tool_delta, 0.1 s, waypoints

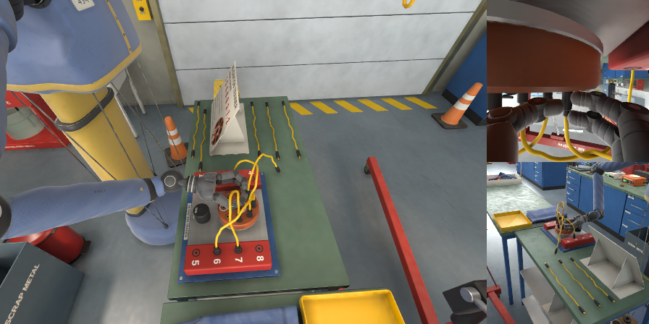R 3 685 460, 98 21 -5, 5 -3 100, 6, tips 0 -17 161, 15 13 161, -15 11 159. Base. Camera 808, -1 75 66, 100 1 0

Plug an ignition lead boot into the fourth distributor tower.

R507502500500499498494t500520485i500483490m500488493 B500500499
